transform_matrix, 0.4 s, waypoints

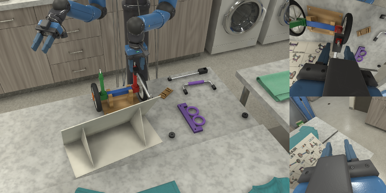R 527 -445 412, 82 -38 -43, -42 -91 0, 40. L 467 -42 240, 0 0 -100, -24 97 0, 44. Base. Camera 1556 -111 1062, -73 7 -68, 10 100 0
right matrix: 0.385 -0.424 0.819 0.527 -0.181 -0.905 -0.384 -0.445 0.905 0.000 -0.426 0.412; gripper: 0.040
left matrix: -0.971 -0.241 -0.004 0.467 -0.241 0.971 0.002 -0.042 0.004 0.003 -1.000 0.240; gripper: 0.044
base: 0.000 0.000 0.000

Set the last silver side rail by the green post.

right matrix: 0.386 -0.424 0.819 0.527 -0.181 -0.905 -0.384 -0.445 0.905 0.000 -0.426 0.412
left matrix: -0.945 -0.326 -0.012 0.468 -0.326 0.946 0.001 -0.010 0.011 0.005 -1.000 0.254
